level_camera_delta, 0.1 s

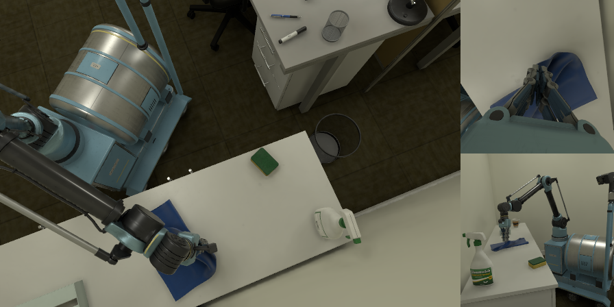R -100 1011 -60, 19 98 3, -20 7 -98, 3. Camera 1099, 0 97 24, 100 0 0

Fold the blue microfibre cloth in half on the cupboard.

R485484481505515490499
